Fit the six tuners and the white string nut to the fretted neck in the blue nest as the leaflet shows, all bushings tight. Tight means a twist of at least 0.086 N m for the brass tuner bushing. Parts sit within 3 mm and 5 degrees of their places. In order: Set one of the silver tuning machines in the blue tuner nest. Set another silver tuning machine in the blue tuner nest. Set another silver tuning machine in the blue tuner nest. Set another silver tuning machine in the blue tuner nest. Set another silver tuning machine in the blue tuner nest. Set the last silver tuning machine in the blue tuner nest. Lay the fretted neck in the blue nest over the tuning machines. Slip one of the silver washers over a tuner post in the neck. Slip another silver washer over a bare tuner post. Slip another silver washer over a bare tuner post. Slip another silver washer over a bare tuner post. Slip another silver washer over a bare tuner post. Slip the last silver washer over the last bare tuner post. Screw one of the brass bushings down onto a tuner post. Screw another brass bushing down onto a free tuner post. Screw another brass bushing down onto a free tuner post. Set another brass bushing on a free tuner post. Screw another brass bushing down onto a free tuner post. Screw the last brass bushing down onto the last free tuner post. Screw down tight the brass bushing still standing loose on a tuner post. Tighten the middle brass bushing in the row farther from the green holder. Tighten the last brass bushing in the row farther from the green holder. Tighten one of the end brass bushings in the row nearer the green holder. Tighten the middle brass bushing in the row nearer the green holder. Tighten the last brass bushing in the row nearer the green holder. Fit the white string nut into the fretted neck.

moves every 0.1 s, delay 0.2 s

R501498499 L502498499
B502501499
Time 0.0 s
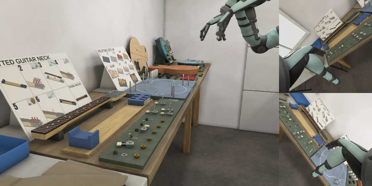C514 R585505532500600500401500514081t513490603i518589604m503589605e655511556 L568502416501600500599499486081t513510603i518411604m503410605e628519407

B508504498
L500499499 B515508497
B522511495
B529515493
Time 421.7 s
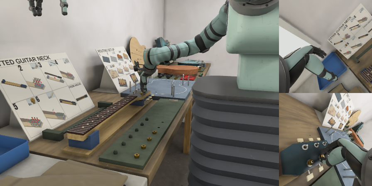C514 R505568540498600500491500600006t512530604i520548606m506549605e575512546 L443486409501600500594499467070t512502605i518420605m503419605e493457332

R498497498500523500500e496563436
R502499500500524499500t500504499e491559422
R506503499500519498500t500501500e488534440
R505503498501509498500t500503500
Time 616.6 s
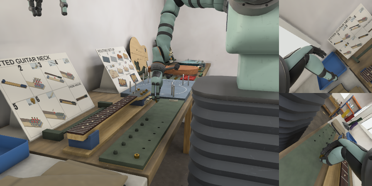C514 R518565492500600499470499405006t512530604i520548605m505548605e544455540 L443486408501600500594499467070t512502605i518420605m503419605e493457332

R503497512500497500500e504498503
R503498509e504500504
R502498506500499500500
R502499503
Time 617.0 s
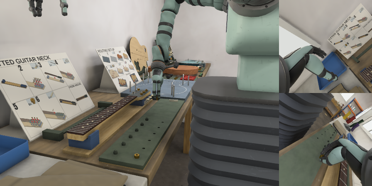C514 R520564499500600499474499404006t512530604i520548605m505548605e545453541 L443486408501600500594499467070t512502605i518420605m503419605e493456332

R502499501
hold
Rt500509497m501496498
hold
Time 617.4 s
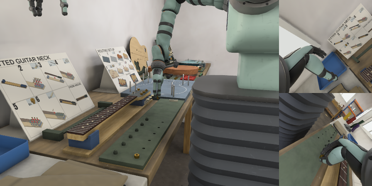C514 R520564500500600499474499403006t512530604i520548605m505548605e546453541 L443486408501600500594499467070t512502605i518420605m503419605e493456332

hold
hold
hold
R500499499
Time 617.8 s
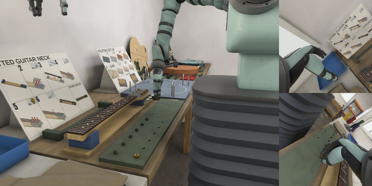C514 R520564500500600499474499403006t512530604i520548605m506549605e546453541 L443486408501600500594499467070t512502605i518420605m503419605e493456332

hold
hold
hold
R501498501
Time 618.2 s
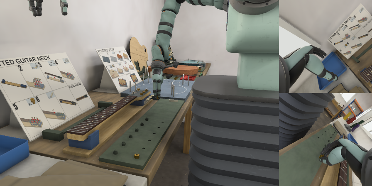C514 R520564500500600499474499403006t512530604i520548605m506549605e545453541 L443486408501600500594499467070t512502605i518420605m503419605e493456332

R500498502
R499498504500499500500e501501501
R497498506t502509497e502501502
R495497510500499501500e502500501
R494496513500498501500e502499501
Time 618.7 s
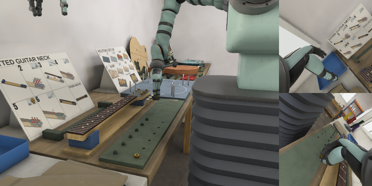C514 R519564501500600499475499403006t512530604i520548605m506549605e546453542 L443486408501600500594499467070t512502605i518420605m503419605e493456332

R494497514e501501501
R493496514500499500500e501500501
R493496515500498500500e500502501
R492496515500498500500e500502501
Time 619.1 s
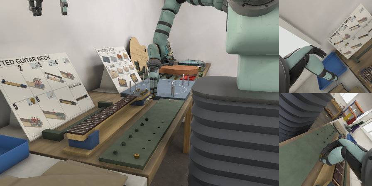C514 R515563508500600499477499403006t512530604i520548605m506549605e547452543 L443486408501600500594499467070t512502605i518420605m503419605e493457332

R491496515500498501500e501504502
R492497516e502506503
R493496516500499501500e504505504
R492496515500498501500e504506504
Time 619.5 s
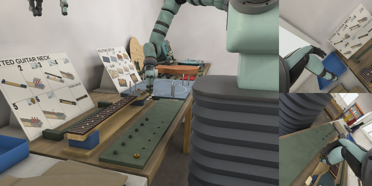C514 R511562515499600498480498402006t512530604i520548605m506549605e548454544 L443487408501600500594499467070t512502605i518420605m503419605e493456332

R492497515500498500500e503508504
R492496515500498500500e503508504
R492497516e501510503
R492499516500499501500e502513504
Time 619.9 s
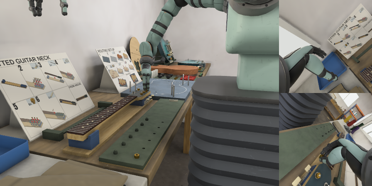C514 R507560522499600498483498401006t512530604i520548605m506549605e550456546 L443486409501600500594499467070t512502605i518420605m503419605e493456332

R491498515500498501500e502512504
R492499515500498501500e501513502
R492499515500498501500e500515502
R493500515e500516502
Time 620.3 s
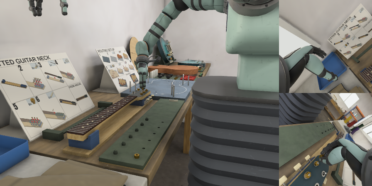C514 R503561529498600498486497401006t512530604i520548605m506549605e551461547 L443486409501600500594499467070t512502605i518420605m503419605e493457332

R493498515500499500500e499515501
R493499515499498501500e497516499
R492500515500498501500e495515497
R492499514500498501500
